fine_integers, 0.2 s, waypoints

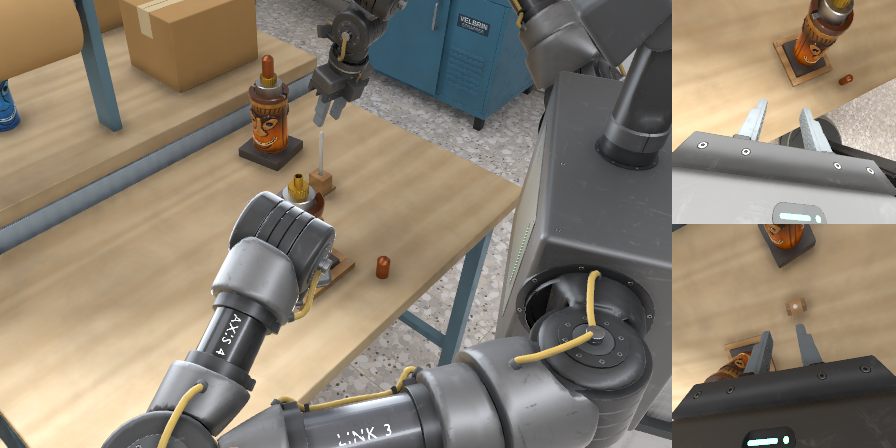R 505 -323 219, 28 -10 -96, -47 -88 -5, 34. L 436 94 203, 26 -52 -81, -87 -50 4, 46. Base. Camera 205 648 860, 20 -71 -67, -95 -30 4
50501,-32262,21900,29872,-7533,4600,3352,43554,9405,20310,23465,-13391,7260,4618,0,0,0

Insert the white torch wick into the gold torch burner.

50999,-34445,20064,30162,-5195,5317,3352,43538,9416,20331,23465,-13398,7265,4618,3,-1,2
